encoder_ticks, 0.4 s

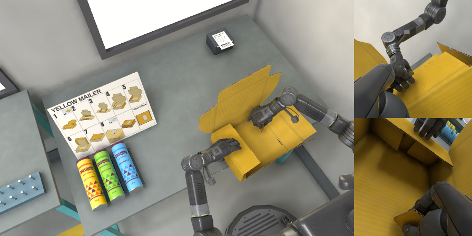R joints 51 29 -47 78 80 -75 -53, 513 -118 819, 0 0 -100, 12 99 0, 0, tips 17 31 122, 21 44 123, 5 41 123, -12 47 122, -28 88 109. L joints 26 26 -17 93 94 -78 -65, 441 93 869, 4 -53 -85, -6 85 -53, 76, tips 15 -2 124, 21 -94 125, 4 -91 125, -12 -92 122, -27 -92 108. Torso joints 288. Base. Camera 95 471 2112, 44 -17 -88, -43 -90 -4
2626,2378,1515,2933,2955,1192,1448,0,17,31,122,21,44,123,5,41,123,-12,47,122,-28,88,109,2343,2342,1860,3104,3123,1161,1306,76,15,-2,124,21,-94,125,4,-91,125,-12,-92,122,-27,-92,108,288,0,0,2048

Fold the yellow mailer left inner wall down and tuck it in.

2625,2378,1514,2934,2956,1192,1447,0,18,55,113,18,28,114,5,38,121,-12,47,122,-28,88,110,2344,2338,1843,3102,3094,1172,1313,76,15,-2,124,21,-92,125,4,-93,126,-12,-92,122,-28,-94,107,288,0,0,2048
